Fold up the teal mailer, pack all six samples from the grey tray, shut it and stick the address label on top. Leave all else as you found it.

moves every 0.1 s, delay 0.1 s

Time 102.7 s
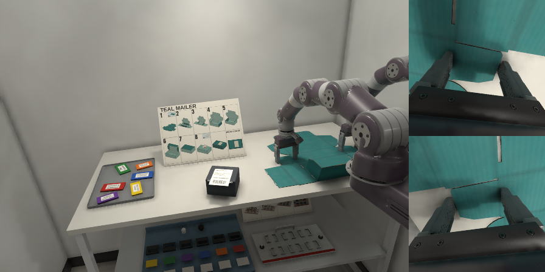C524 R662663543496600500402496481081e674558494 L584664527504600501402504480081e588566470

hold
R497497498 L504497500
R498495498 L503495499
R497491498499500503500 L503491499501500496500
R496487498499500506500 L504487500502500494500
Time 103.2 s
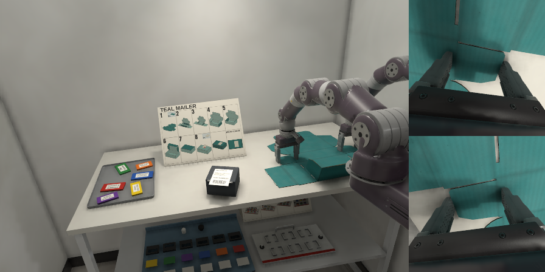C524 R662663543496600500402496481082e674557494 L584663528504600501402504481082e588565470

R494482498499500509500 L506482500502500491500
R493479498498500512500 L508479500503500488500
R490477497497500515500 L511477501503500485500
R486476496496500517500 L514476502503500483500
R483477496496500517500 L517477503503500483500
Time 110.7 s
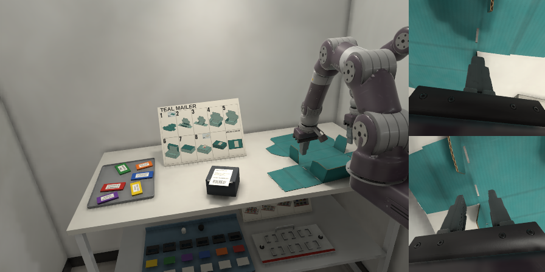C524 R657643521501600493402500482040e669533483 L596646511499597523402504481000e596533457

R500534494 L500499498
R497526495500499500484
R496515496
R496505498501500500488
hold
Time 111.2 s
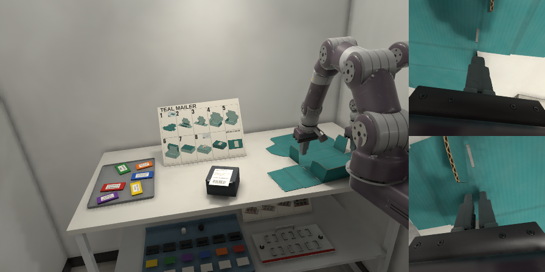C524 R658658520501600491402500481012e669544487 L596646511499597523402504481000e596533457

L500498499
R500499499 L500491499
R500500499 L499484498
L495484495499500500500
L489489491497500500514
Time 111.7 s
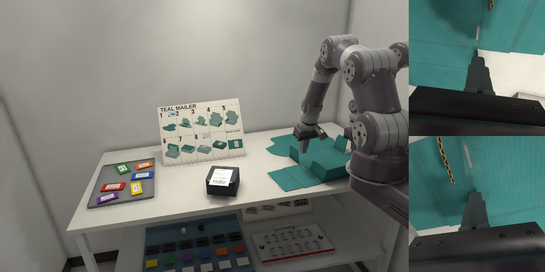C524 R658658520502600491402500481000e668544487 L596642511499597523402504481000e596531455

L480494485492500499507
L473498481488500499512
L468503479486500497500
L466507479488500495532
L465513480494501490500
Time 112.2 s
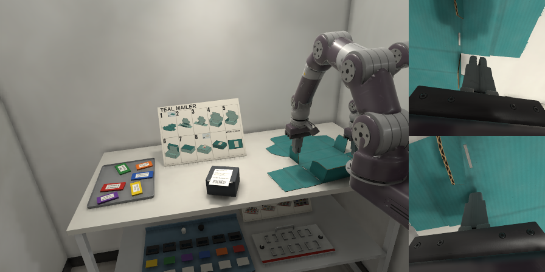C524 R658659520501600491402500481000e668544487 L584640503501600508402503481004e589529454

L464517482499501486521
L463520483502500484500
L463521483503500483489
L464520483504500483500
L465519484504500483486
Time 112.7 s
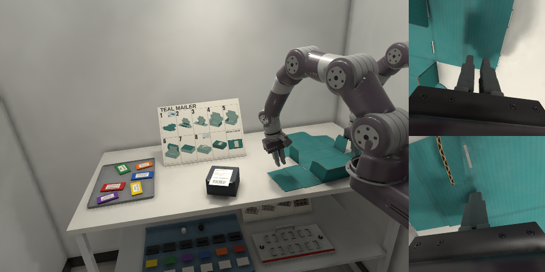C524 R658658520502600492402500481000e668544487 L565649494526596505405527482015e568539453

L472515487503500487500
L481511491503499491500
L491505495
L498501498501500499500
hold
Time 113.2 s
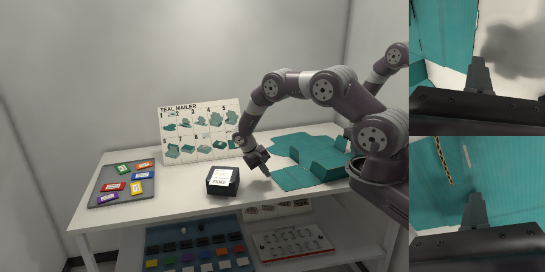C524 R657658520502600492402500481000e668544487 L552657489546588510414547483000e552551449

hold
hold
hold
L501498500
hold
hold
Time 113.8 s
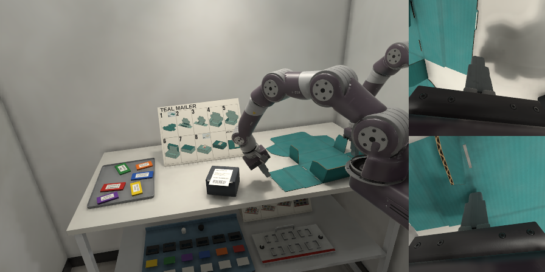C524 R657658520502600492402500481000e668544487 L552656489546588510413547484000e552552449

hold
R489497495 L506494507499499504500
R477495491500500500516 L511487515498498508500
R467494488 L518479525496496512500
R462495486501499500535 L522474532496495516500
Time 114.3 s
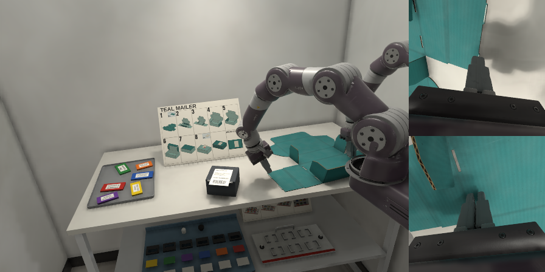C524 R651657518502600492402500481016e665543486 L555653493539592509410540481000e556548451

R459498485503497500500 L525475539498495517500
R460502486505495501533 L525479544501496516500
R463506488506494501500 L524485550505497514500
R469509489505495501522 L524491554508498513500
R481513493 L525496554509499512500
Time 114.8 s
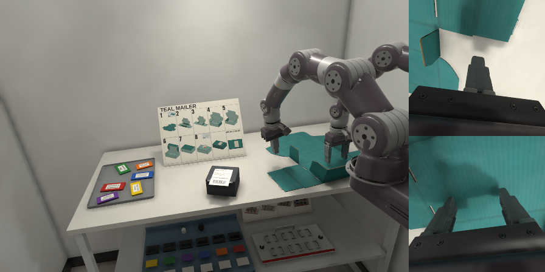C524 R630658511502600499403502474089e651543479 L568643517512599512405514474000e575540459

R494515497 L526499550508499511500
R500513500 L529505540506499507500
R502510499 L531511529504500503500
R501507499 L526513519502500501500
L518512512
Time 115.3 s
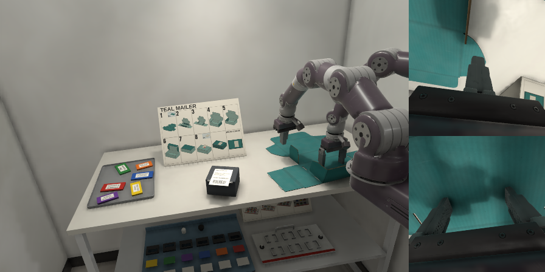C524 R627663510500600500404500473093e648548479 L583645538498598522404504473000e588549467

R501507499500500498500 L509507505
hold
L500500500
hold
L499501500
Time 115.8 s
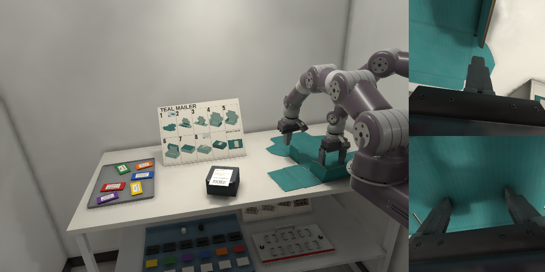C524 R627663510500600500404500473093e648548479 L586647540498598522404504473000e591554469

L501508499
L503514498501501500500
L504512494
L503504492
L503496491
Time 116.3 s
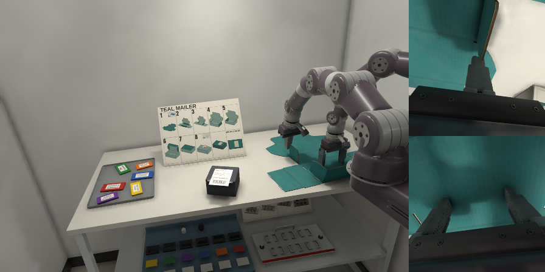C524 R627663510500600500404500473093e648548479 L587652539498597523404504474000e592556469

L503492492
L503489491
L503487488
L504486485
L506487481
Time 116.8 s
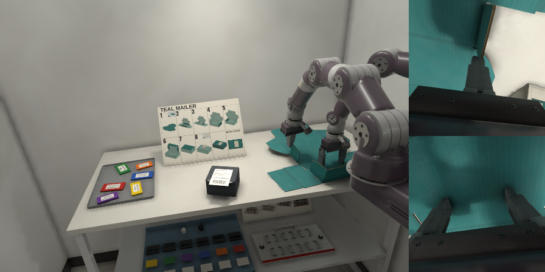C524 R627663510500600500404500473093e648548479 L589647534498597524404505474000e593549467

L507489476498500499500
L508493472
L508498469
L508501468
L509506467
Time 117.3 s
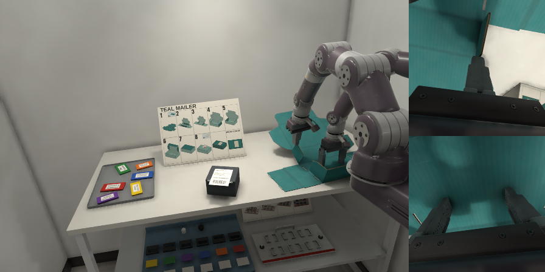C524 R627663510500600500404500473093e648548479 L592640523499597525404505474000e594537461

L509509467
L508513470
L507515475498500499500
L505515482
L503513488
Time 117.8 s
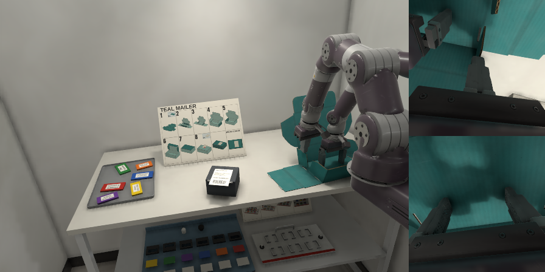C524 R627663510500600501404500473093e648548479 L597643509499597523404506474000e597531455

L501510493
hold
hold
hold
R510496501
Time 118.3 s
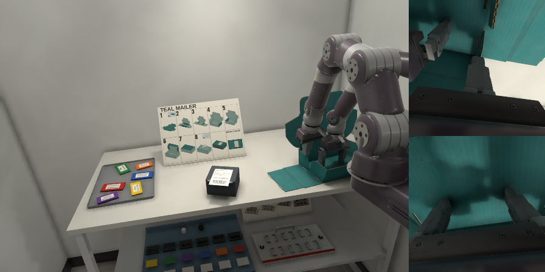C524 R627663510500600501404500473093e648548479 L597644506500597523404506474000e597531455

R519484504500500499489
R526467509500500500500
R532457510499500500482
R534455512
R535458514498500499483
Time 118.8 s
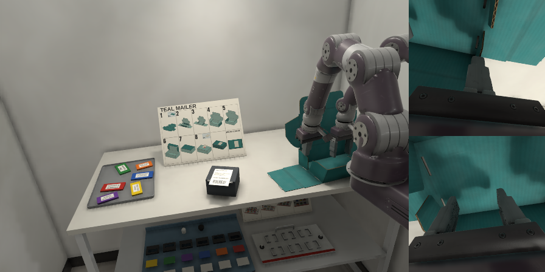C524 R639650513500600500404500473067e656537479 L597644506500597523404506474000e597531455

R539471518496500499500
R542487521494500498495
R535509516494500498500
R523525509495500498494
R511533501
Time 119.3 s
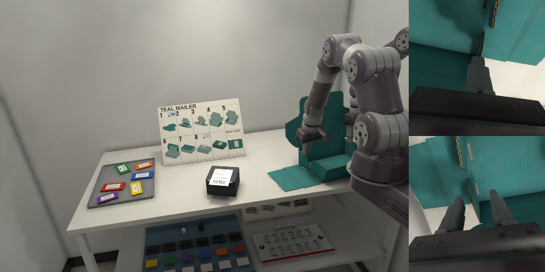C524 R657643521501600493404499473039e669532482 L597644506500597523404506474000e597531455

R502534497500500499489
R499529496
R498522497501500500484
R498512498
R497505498
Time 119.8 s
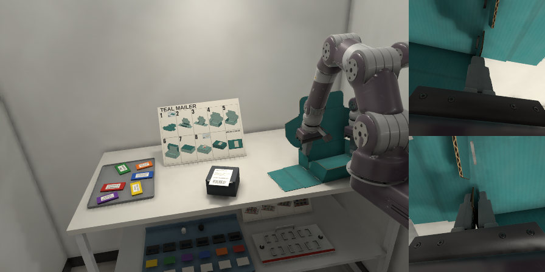C524 R658658521502600491404500473012e669544487 L597644506500597523404506474000e597531455

hold
hold
R500499500500500500488
hold
L499504501
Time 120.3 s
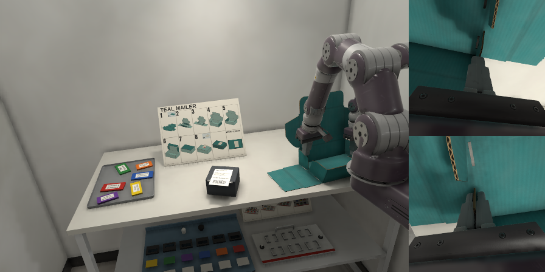C524 R658658520502600492404500473006e668545487 L597644506500597523404506474000e597531455

R500500500 L500496501
L499488500
R500501499 L495485495500500500500
L490488489498500500514
Re499500504 L481494483492499500506e495496496
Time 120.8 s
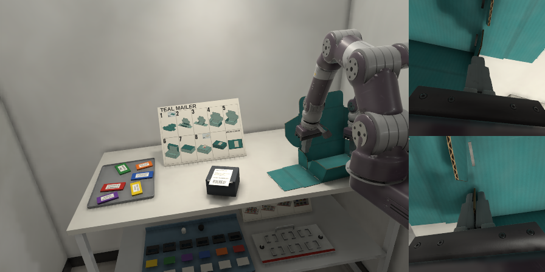C524 R658658521502600491404500473006e668545487 L596640505500598522404506474000e597528453

Re499500503 L473499479488499499526e483500501
L468504477487500497500
L466509477489500495525
L465514480494500491500
L464517483500500486489
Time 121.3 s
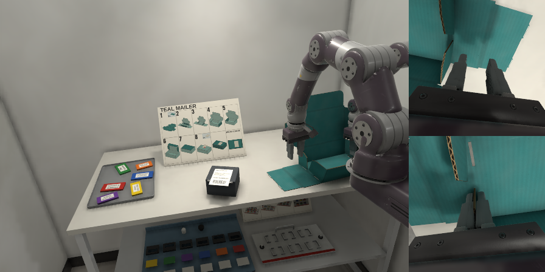C524 R658658521502600492404500473006e668544488 L581642495505600504404506473036e587528452

L463520485504500484500
L463520485505500483489
L464520485505500483500
L466519486505500484486
L472516488505500487500
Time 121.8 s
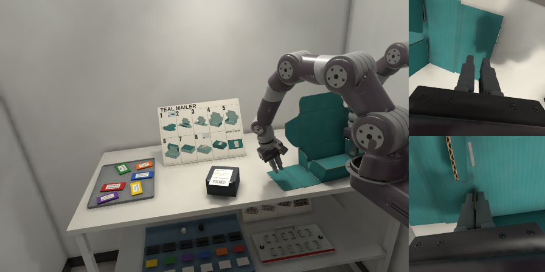C524 R657658521502600492404500473006e668544488 L561652487535593510411536474000e564539449

L480511491503500491500
L490505495502500496500
hold
hold
hold
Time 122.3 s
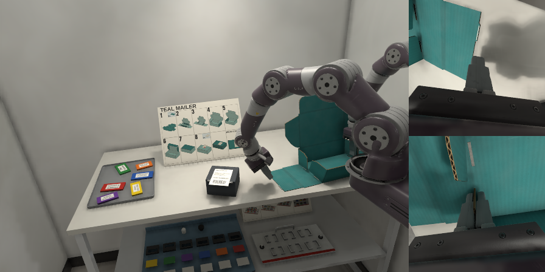C524 R657658521502600492404500473006e668544488 L554656485546588513415548476000e552549446

R501500499499500502500
R502500500498500505500 L501501500
R502500500497500507500 L503507501500500498500
R502500500497500506500 L506513502500501497500
R502500500498501504500 L510513503
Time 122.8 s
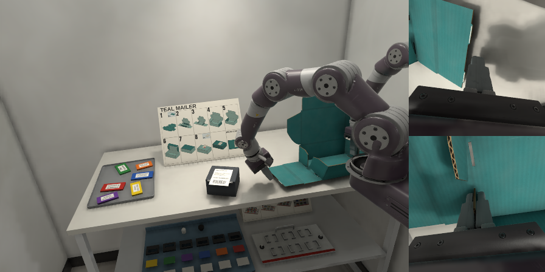C524 R658658521496599488404493472006e670544489 L554658485547587513416549476000e552550446

L513510504
L514504503
L513498502
L510491502
R500501499501500500500 L508484501
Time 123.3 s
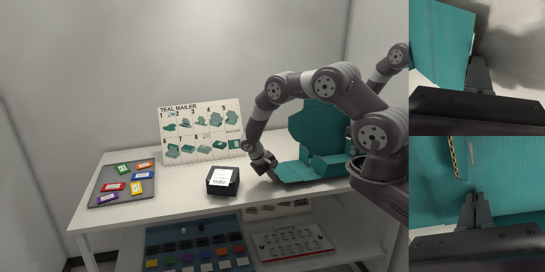C524 R658658521494599487404491473006e672545489 L560662487548587513416549477000e554554449

R500501499501500498500 L510476502
R499501498501500496500 L515470503
R498501498502499495500 L521468505
R498501498502499496500 L525468507500500499500
R499500498500499497500 L528472508500500498500
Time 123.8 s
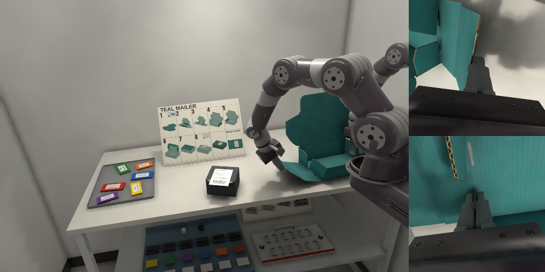C524 R658658521501600490404499473006e669544488 L567648489547587513416549477000e560542448

L530477508501500497515
R500500499500499500500 L531485507501500496500
L532492508501500496540
L538502509501500496500
L537506510501500497522
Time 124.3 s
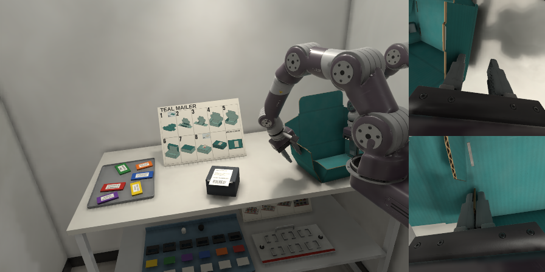C524 R657658521503599490404500473006e668545488 L583640493552584514419554477040e569534448

L528506507501500497500
L520505504501500497512
L518504504500500499500
L521502505500500502500
L525502507498500508500
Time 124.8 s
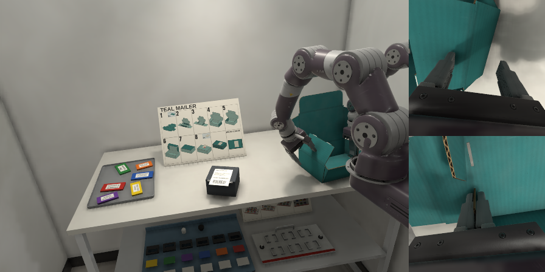C524 R657658521503599490404500474006e668545488 L596643497554583514420556478074e575537452

L526502507497500513500
L519504505496500515500
L510507502496500514497
L502506500498500509500
L498504498
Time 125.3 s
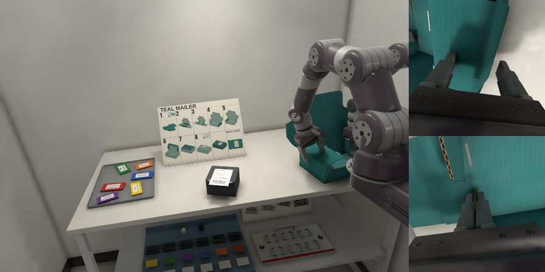C524 R658658521503599490404500473006e668545488 L605644499536593510410537475071e588534455

L497504498
hold
hold
hold
hold
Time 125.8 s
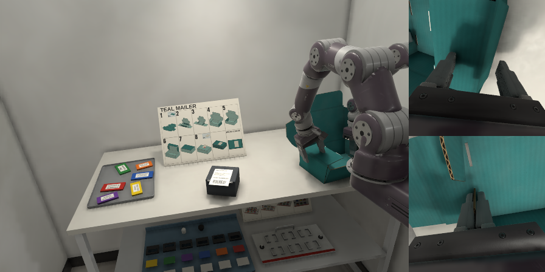C524 R658658521503599490404500473006e668545488 L604644499535593510410537475071e588533455

hold
hold
hold
R499500499500500501530
R499499498
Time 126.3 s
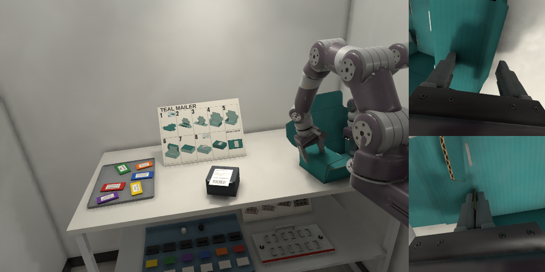C524 R658658521503599490404500473007e668545488 L604645499535593510410537475071e588533455

R500494498501499500525
R500479498504493501500
R501466497507485503521
R505462494506471504500
R508465492504457503519
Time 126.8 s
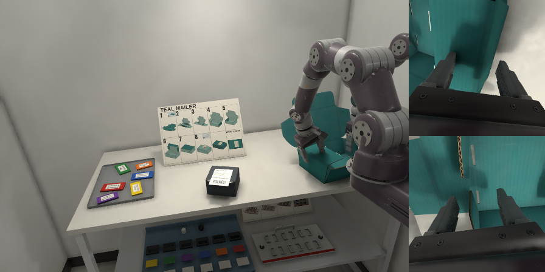C524 R658649520501600497409500459067e669536485 L604644499536593510410537475072e588533455

R510473491502448502500
R510482491500444501505
R507493494500443500500
R504501497500444500503
R502504497500450500500
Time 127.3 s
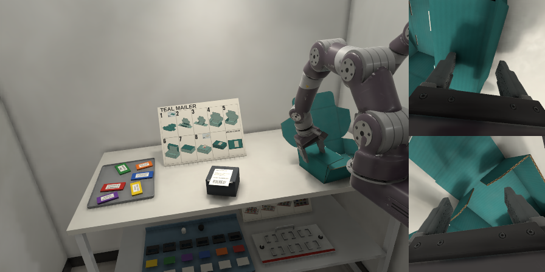C524 R662639516500600500482500402094e673525478 L604644499535593510410537475072e588533455

R501505497500460500500
R500507498500477500500
R500509499
R500508500
R500508499
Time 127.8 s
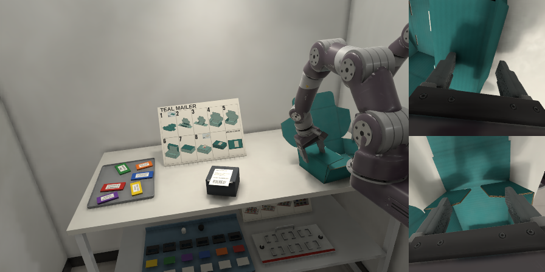C524 R663642515500600500530501405093e673527479 L604644499535593510410537475071e588533455

R499509499
R498510498498501499490
R497511498
R497511498498500499488
R497511498
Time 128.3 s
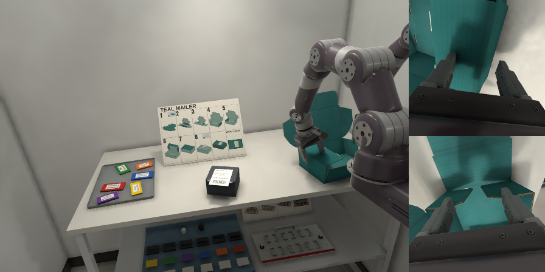C524 R662643515499600502529502404071e672527479 L604645499535593510410536475071e588534455

R497509497498500499489
hold
R499507498
hold
hold
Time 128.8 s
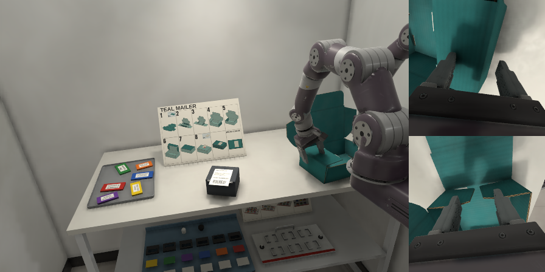C524 R661644515500600501530501404058e671528480 L604645499534593510410536475071e589534456

hold
hold
L507507499498499507500
L513513499496498513496
L510518499495499516500
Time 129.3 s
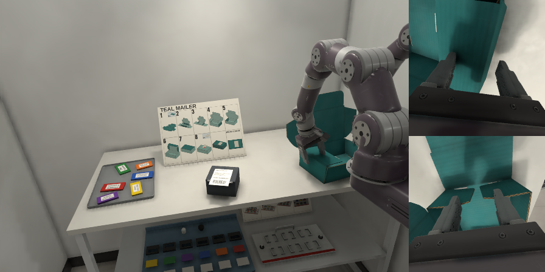C524 R661644515500600501530501404058e671528480 L605647499529595508408530473071e590534456

L502521498494500516490
L497521497495500516500
R501505499 L494519497496500516490
R501497499 L492516497496500515500
R501489499499502500500 L491515497496500513491
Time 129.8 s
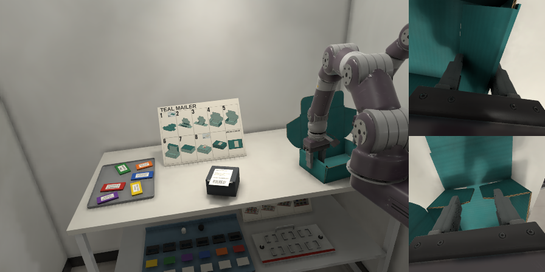C524 R661644515500600501530501405058e671528480 L605656498502600501404502471048e601538462

R501488500499509500500 L490513496497500510500
R501491500499518500493 L490513496498500507490
R503493501500529499500 L490513495498500505490
R504492502500538499483 L491512495498500504490
R505492502499543500500 L492512496498500503490
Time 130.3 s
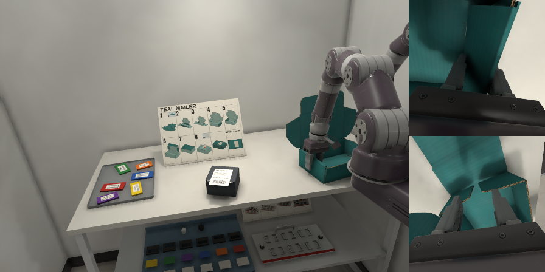C524 R663639515500600500498500400040e672525478 L602658498493600498405492471036e603541463

R505493502498544501488 L494510496498500503490
R505495502496544503500 L495509497498500503490
R504497501494544505488 L497509497498500502490
R504499501493543507500 L500508498500500498490
R504500502493541508484 L501508498501500495490
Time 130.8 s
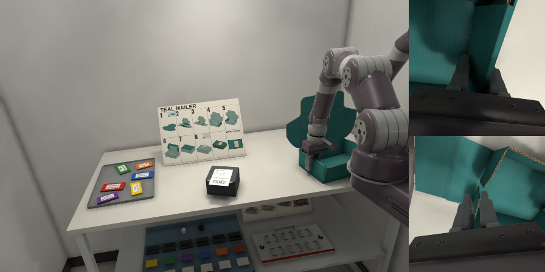C524 R665637516493600496427492432016e677524478 L601659497496600499404496471027e602542463

R504500501494534508500 L501507498500500498490
R503500500496524506500 L500506498499500501490
R502500500498512503500 L500506498499500502490
R501500500499504501500 L500506498499500502490
L500505498499500502491
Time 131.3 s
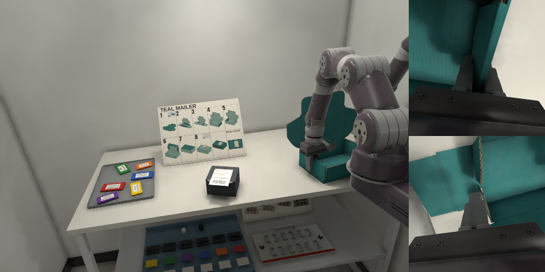C524 R667637517480598494406479472000e683525480 L602659497502600501404502471017e599541463

L500505498499500502492
R500499499 L500505498499500502492
L501505498499500502492
hold
L501505498499500501493
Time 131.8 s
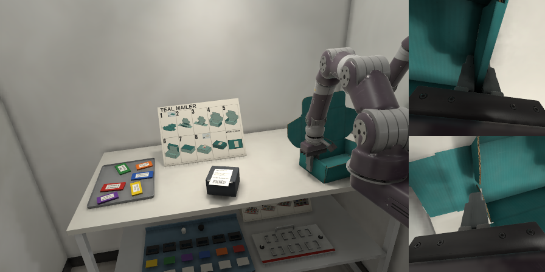C524 R667637517480598494406479472000e683525480 L602660497500600500404500471013e600542463

L500504498499500501517
L500505498499500503500
L498503498498500506473
L497499497497500508500
L497499497497500508500
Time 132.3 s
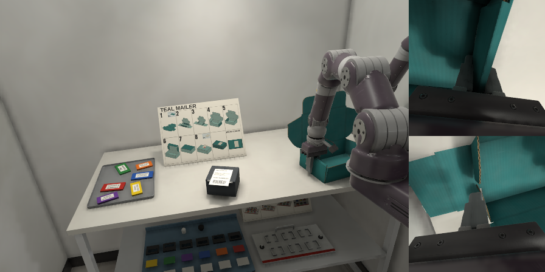C524 R667637517480598494406479472000e683525480 L602661497495600498404495471015e601543464

L497500497498500507500
hold
hold
L498502498499501503500
L500502499500500498500
